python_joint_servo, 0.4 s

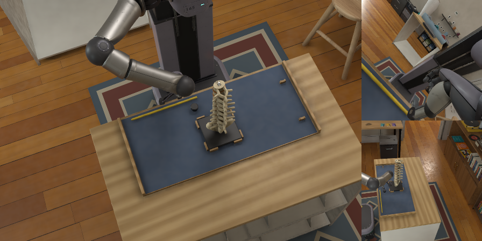R joints 102 51 53 116 -62 -83 -126, 303 -158 896, -1 0 -100, -100 0 1, 30, tips 13 10 91, 13 69 91, 5 36 62, -8 34 55. Torso joints 806. Base. Camera 1182 -318 2475, -43 8 -90, 33 94 -7
arm.servo_j([1.787, 0.892, 0.933, 2.030, -1.076, -1.450, -2.207])
arm.gripper.move(0.030)
arm.move_thumb(0.013, 0.010, 0.091)
arm.move_index(0.013, 0.069, 0.091)
arm.move_middle(0.005, 0.036, 0.062)
arm.move_ring(-0.008, 0.034, 0.055)
torso.move(0.806)
base.move(0.000, 0.000, 0.000)

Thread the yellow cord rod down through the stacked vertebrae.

arm.servo_j([1.634, 0.760, 0.912, 1.881, -1.126, -1.321, -2.250])
arm.move_index(0.013, 0.070, 0.092)
